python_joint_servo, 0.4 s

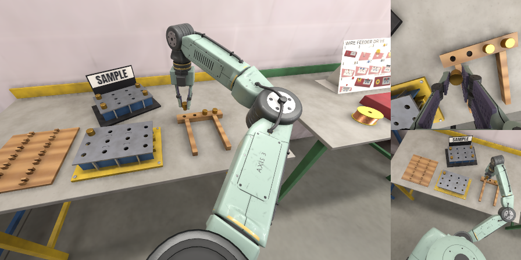R joints 34 104 -77 78 101 -105 -129, 795 64 954, 1 0 -100, -7 -100 0, 23. Torso joints 586. Base. Camera 238 2 1320, 73 2 -68, 3 -100 0
arm.servo_j([0.594, 1.820, -1.352, 1.362, 1.770, -1.828, -2.254])
arm.gripper.move(0.023)
torso.move(0.586)
base.move(0.000, 0.000, 0.000)

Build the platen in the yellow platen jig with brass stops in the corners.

arm.servo_j([0.532, 1.845, -1.332, 1.560, 1.849, -1.804, -1.980])
arm.gripper.move(0.000)
